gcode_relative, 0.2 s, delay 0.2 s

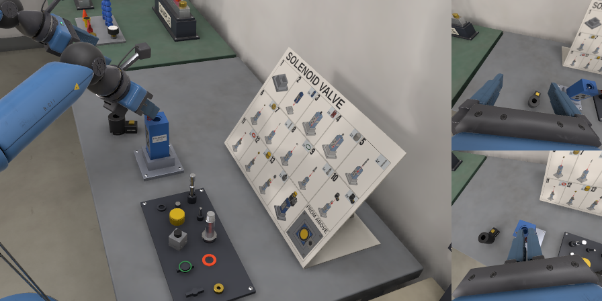R 510 85 177, 60 29 -75, 44 -90 0, 10. L 455 310 218, 81 8 -58, 4 -100 -8, 94. Base. Camera 284 -674 709, 38 68 -63, 90 -44 7

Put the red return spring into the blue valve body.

T1 G91 G1 X4.4 Y3.2 Z-6.6 A0.0 B0.0 C0.0 S0.4
